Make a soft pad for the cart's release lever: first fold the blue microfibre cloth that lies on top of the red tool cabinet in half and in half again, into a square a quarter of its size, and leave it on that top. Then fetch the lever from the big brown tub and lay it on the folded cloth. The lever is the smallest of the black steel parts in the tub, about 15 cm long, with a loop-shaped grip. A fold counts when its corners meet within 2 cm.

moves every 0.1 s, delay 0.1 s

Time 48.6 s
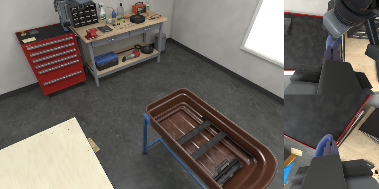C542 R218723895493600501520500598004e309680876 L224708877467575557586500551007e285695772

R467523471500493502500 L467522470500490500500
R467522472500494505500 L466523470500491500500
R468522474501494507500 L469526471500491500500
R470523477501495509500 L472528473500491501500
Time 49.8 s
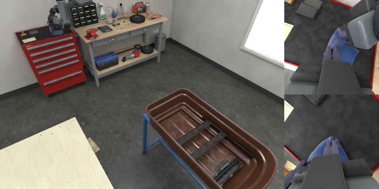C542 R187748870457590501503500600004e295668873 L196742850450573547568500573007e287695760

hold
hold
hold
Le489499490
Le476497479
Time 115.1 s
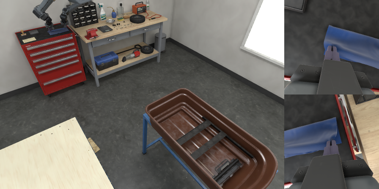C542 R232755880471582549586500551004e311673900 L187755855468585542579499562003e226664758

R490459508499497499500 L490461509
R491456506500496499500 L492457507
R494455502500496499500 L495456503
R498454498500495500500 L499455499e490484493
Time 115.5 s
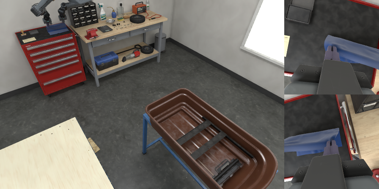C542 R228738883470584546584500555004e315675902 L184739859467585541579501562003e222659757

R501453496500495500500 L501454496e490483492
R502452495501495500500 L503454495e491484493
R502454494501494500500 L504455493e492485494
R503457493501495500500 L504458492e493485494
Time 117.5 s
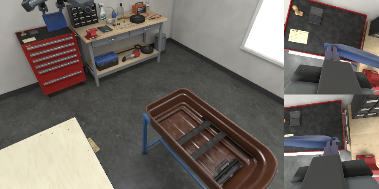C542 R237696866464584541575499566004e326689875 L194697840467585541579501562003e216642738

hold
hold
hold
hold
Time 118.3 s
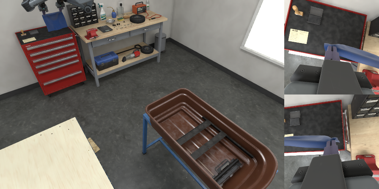C542 R237696866464584541575499566004e326689875 L194698840467585541579501562003e216642738

hold
hold
hold
hold
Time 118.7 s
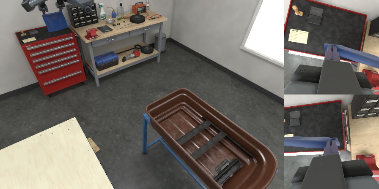C542 R237696866464584541575499566004e326689875 L194697840467585541579501562003e216642738

hold
hold
hold
hold
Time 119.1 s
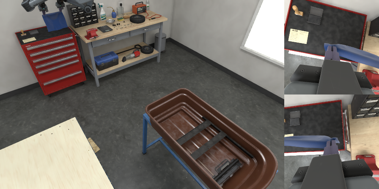C542 R237696866464584541575499566004e326689875 L194697840467585541579501562003e216642738

hold
hold
hold
hold
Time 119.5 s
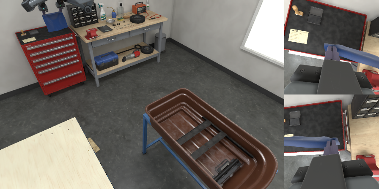C542 R237696866464584541575499566004e326689875 L194697840467585541579501562003e216642738

hold
hold
hold
hold
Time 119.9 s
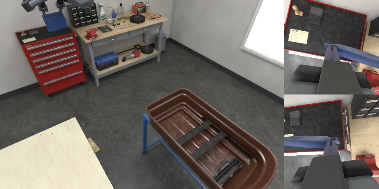C542 R237696866464584541575499566004e326689875 L194697840467585541579501562003e216642738

R501501497 L501501498
R503503494500498500500 L503502496
R505506491500497500500 L505503492
R505509491500497500500 L506504491
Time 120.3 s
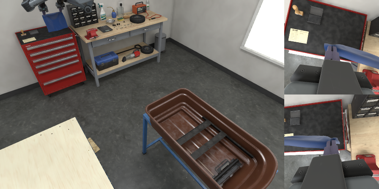C542 R238696864464584541574500567004e326689875 L195698839467585541579501562003e216642737

R502513495500498500500 L503509495
R498516502 L499514503500500499500
R492519514 L492519515
R486523525500502501500 L486522525501500500500
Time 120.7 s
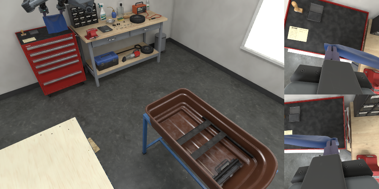C542 R239702862462584540572499569004e328689878 L196702838468586541579500562003e218643735

R483525532500504501500 L483525532501500501500
R482527533501505501500 L482527533502500502500
R482529532502506502500 L482529533503500502500
R483531532502506503500 L482531532503500502500e503513526
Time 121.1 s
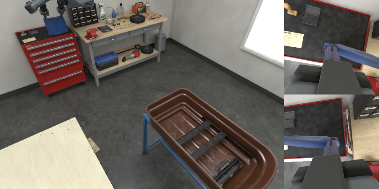C542 R231713875464583543576500565004e325685891 L188713850467585542578500562003e218650746

R484533531502505503500 L483533530503500503500e504512526
R485534529503504502500 L484533529504500503500e506513526
R485536527503503502500 L485535528504500503500e507514527
R485536526503503502500 L485536527504500503500e508513530
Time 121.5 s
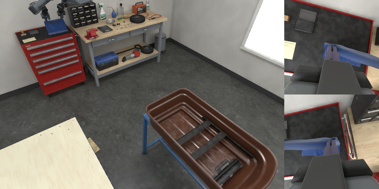C542 R224728889465579550581500558004e317674905 L181728864464582545578500562003e219656758

R487535524503502502500 L486535525504500503500
R489532519502501502500 L489531520503500503500
R498524504500501501500 L498524505500500501500
R507515486497501499500e500504493 L506515489498500499500
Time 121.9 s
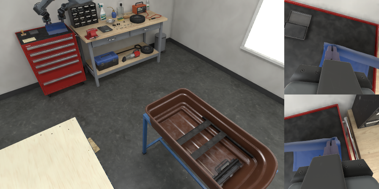C542 R218741899465576554583499555004e310667908 L175742874462578549578500562003e223661772

R515510470495500498500e505510492 L512510474496500497500
R518507465495500497500e509514490 L516507468495500496500
R519512467495501496500e509515487 L517511470495500496500
R517517470496500497500 L514516474496500497500
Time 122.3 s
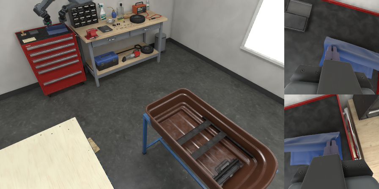C542 R223748890467580550584501555004e312671905 L179748866464582545578500562003e224663765

R512515479497500498500 L511515482497500498500
R508511486 L507511489
R503505494499500499500 L502505495499500499500
hold
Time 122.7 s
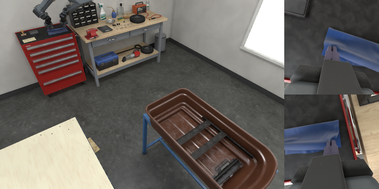C542 R229754880469583546584500555004e314675900 L185754857467585541578500562003e225664760

hold
L500500500
hold
hold
hold
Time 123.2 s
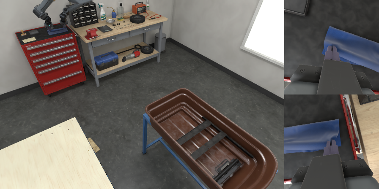C542 R229755879470584546584500555004e314675900 L185755856467585541578500562003e225664760

L500501500
hold
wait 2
R498496504500501500500 L496496504
R494492510500502500500 L493491509
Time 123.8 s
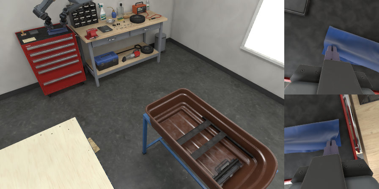C542 R229755879470584546584500555004e314675900 L185755856467585541578500562003e225664760

R489486518500503500500 L488484518
R486482524501504500500 L484480524501501501500
R484483530502503501500 L481482529502501502500e495491525
R482487532503502501500 L480487531504500503500e498493528
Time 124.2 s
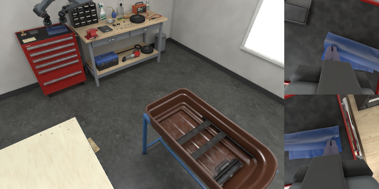C542 R225749887472583547586500551004e313674901 L180749864467585542579500562003e224662766

R481494534504501502500 L480494533506500505500e503498528
R482503531504501503500 L481502531507500506500e508502529
R487513525504500503500 L486512525507500506500
R491519517504500502500 L490520516506500505500
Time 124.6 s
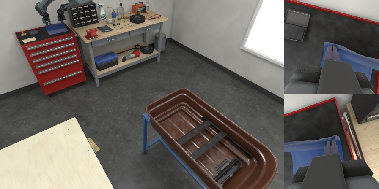C542 R216746901470580552587500550004e308669904 L171746878463579548579500562003e225661779

R499521504 L498523502
R506520490 L505521490500500500500
R511518481499500499500 L510517480497500499500
R513514477498500498500e503506494 L512513476496500498500
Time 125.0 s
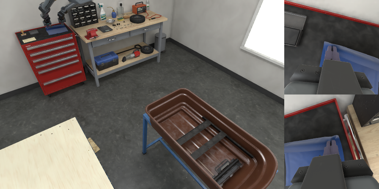C542 R215755903468578555587500550004e305668901 L170755880460575552579499561003e230664786

R514509475497500498500e505506496 L512509475496500497500
R514506475497501498500e507508495 L513506475495500496500
R515506475497501498500e508508496 L514505475495500496500
R513504477497500498500e507507496 L512505476496500497500
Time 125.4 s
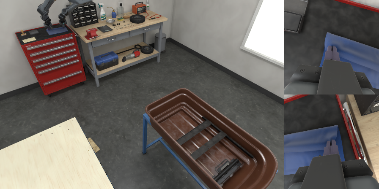C542 R221759893470581551587500550004e307671898 L176759870463580547579500561003e228666776

R510503483 L510504481496500498500
R507502489499500499500 L506502488497500498500
L502501494
R501500499
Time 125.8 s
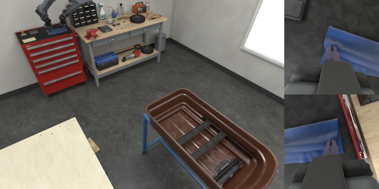C542 R226761885472583549587500550004e310674897 L180761862466584543579500562003e227666769

L500500500
hold
R501501500500501499500
R502502499502501496500 L501501499
R504502497503500492500 L504502497499499500500
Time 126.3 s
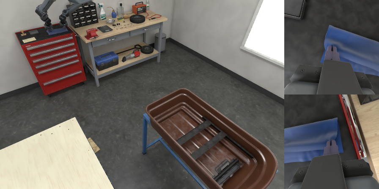C542 R226761884472583548587500550004e310674897 L181761861467584543579500561003e227666768

R505504496504500490500 L505504495
R506505495505500491500 L505505494499500499500
R504506493501500498500 L504507493499500499500
R503508493496500506500 L502508493
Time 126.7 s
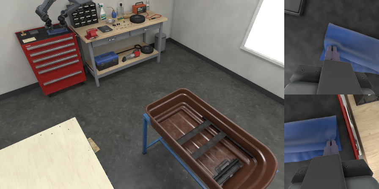C542 R228763883482583553586486550004e306674889 L183762860467585541578500562003e228667767

R503507495495501509500 L501507494
R502505495495500508500 L500505495
R500503497 L499503496
R500501500499500502500
